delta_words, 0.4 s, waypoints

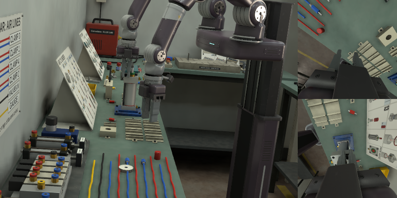R -69 362 2009, 0 100 0, -100 0 -8, 12. L 41 432 1595, 0 100 0, -58 0 82, 39. Base. Camera 543, 2 22 97, 100 -9 0

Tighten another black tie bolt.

R left 7 down 2 away 4 cw 52 close 12 L right 0 B500500500
